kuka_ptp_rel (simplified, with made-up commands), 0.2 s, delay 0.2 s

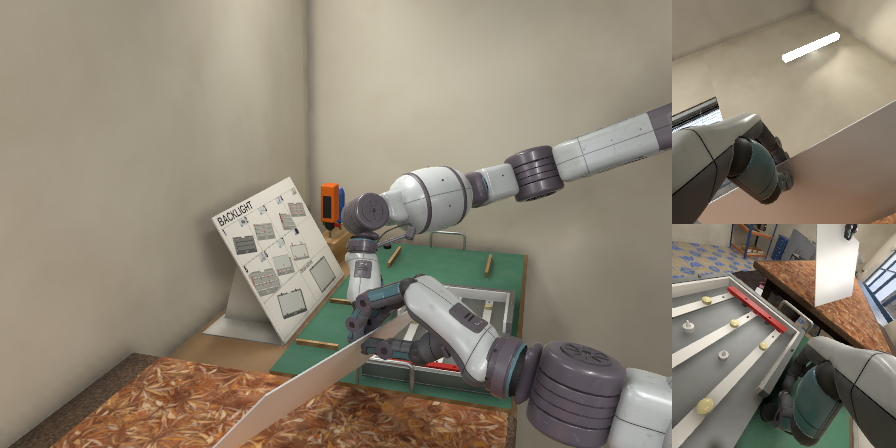R joints 73 15 -73 63 88 -69 -59, 743 64 19, 2 -12 -99, -13 98 -12, 0, tips 24 43 133, 27 71 136, 9 54 88. L joints -9 49 22 109 134 -13 -79, 623 520 251, 84 -22 -50, -48 12 -87, 0, tips 22 -46 152, 30 -62 153, 7 -64 154. Torso joints 554. Base. Camera 444 1195 599, 30 -91 -28, -95 -31 -1

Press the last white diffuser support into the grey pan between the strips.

R: PTP_REL {A1 0.38, A2 2.61, A3 0.54, A4 5.11, A5 -0.01, A6 -1.42, A7 1.91}
R: SET_middle({middle_x 0.0, middle_y 0.0, middle_z -1.3})
L: PTP_REL {A1 -0.08, A2 0.04, A3 0.01, A4 0.12, A5 -0.02, A6 0.10, A7 0.02}
